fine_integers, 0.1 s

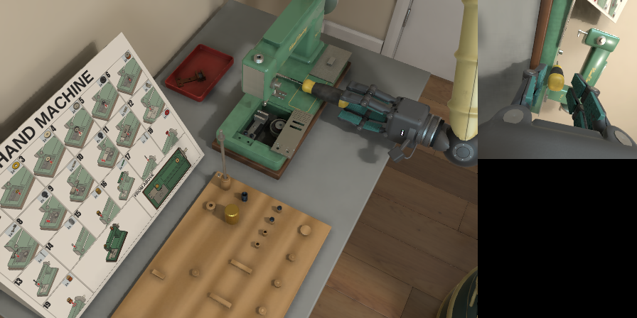R 711 -105 70, 97 -24 -8, 8 -1 100, 47. Base. Camera 727 605 840, 17 -54 -82, -96 -29 -1
71115,-10533,7024,13705,10814,9859,4746,0,0,0

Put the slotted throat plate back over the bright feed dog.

69343,-7131,8201,14363,11202,9353,3246,0,0,0
